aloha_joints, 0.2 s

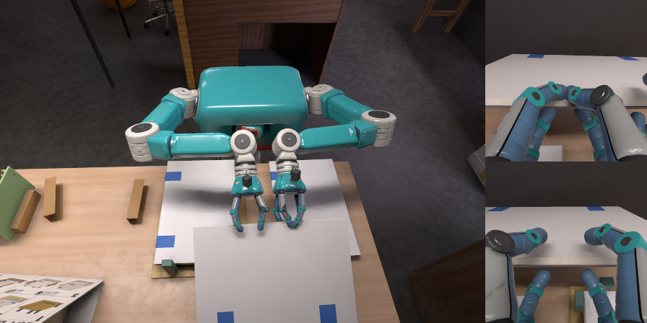R joints 111 41 -69 98 -132 86 39, 594 -51 288, 91 3 -41, -29 -67 -68, 53, tips 0 -33 123, 33 0 123, 0 33 123, -33 0 123. L joints 115 43 -76 101 -135 83 41, 595 55 297, 95 -2 -32, 21 -71 67, 13, tips 0 6 122, 6 0 123, 0 -21 121, -22 0 121. Torso joints 330. Base. Camera 854 -97 955, -57 5 -82, 6 100 2
[2.005, 0.753, -1.321, 1.765, -2.354, 1.442, 0.719, 0.10, 0.000, 0.006, 0.122, 0.006, 0.000, 0.123, 0.000, -0.021, 0.121, -0.022, 0.000, 0.121, 1.941, 0.716, -1.208, 1.715, -2.300, 1.494, 0.680, 0.42, 0.000, -0.033, 0.123, 0.033, 0.000, 0.123, 0.000, 0.033, 0.123, -0.033, 0.000, 0.123, 0.330, 0.000, 0.000, 0.000]

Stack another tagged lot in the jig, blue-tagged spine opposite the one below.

[2.002, 0.757, -1.322, 1.779, -2.380, 1.444, 0.740, 0.00, 0.001, -0.026, 0.087, -0.034, 0.003, 0.067, 0.004, 0.002, 0.110, 0.009, 0.009, 0.103, 1.930, 0.707, -1.216, 1.688, -2.314, 1.472, 0.671, 0.42, 0.000, -0.033, 0.123, 0.033, 0.000, 0.123, 0.000, 0.033, 0.123, -0.034, 0.000, 0.123, 0.330, 0.000, 0.000, 0.000]
